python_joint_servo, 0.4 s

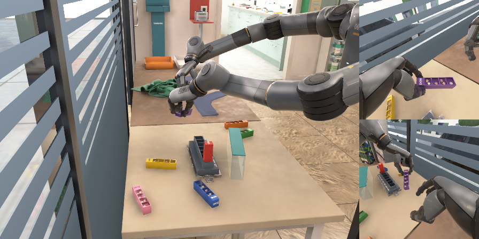R joints 52 70 -73 56 -31 62 125, 605 -338 152, -27 39 -88, 82 57 1, 28, tips 17 16 123, 26 76 125, 6 44 75, -13 40 67. L joints 65 16 -73 72 32 -47 78, 661 -162 134, 3 -33 -94, -98 19 -9, 7, tips 16 -29 123, 25 -61 124, 6 -45 63, -14 -43 56. Torso joints 697. Base. Camera 693 850 552, -3 -91 -40, -100 3 1
right.servo_j([0.912, 1.227, -1.282, 0.970, -0.541, 1.083, 2.181])
right.gripper.move(0.028)
right.move_thumb(0.017, 0.016, 0.123)
right.move_index(0.026, 0.076, 0.125)
right.move_middle(0.006, 0.044, 0.075)
right.move_ring(-0.013, 0.040, 0.067)
left.servo_j([1.127, 0.276, -1.270, 1.252, 0.563, -0.825, 1.356])
left.gripper.move(0.007)
left.move_thumb(0.016, -0.029, 0.123)
left.move_index(0.025, -0.061, 0.124)
left.move_middle(0.006, -0.045, 0.063)
left.move_ring(-0.014, -0.043, 0.056)
torso.move(0.697)
base.move(0.000, 0.000, 0.000)

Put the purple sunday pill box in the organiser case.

right.servo_j([0.912, 1.227, -1.282, 0.971, -0.541, 1.082, 2.182])
right.move_thumb(0.017, 0.015, 0.123)
right.move_ring(-0.013, 0.040, 0.066)
left.servo_j([1.131, 0.375, -1.342, 1.439, 0.351, -0.879, 1.310])
left.gripper.move(0.000)
left.move_thumb(0.019, -0.044, 0.119)
left.move_index(0.024, -0.047, 0.119)
left.move_middle(0.006, -0.044, 0.064)
left.move_ring(-0.013, -0.043, 0.056)
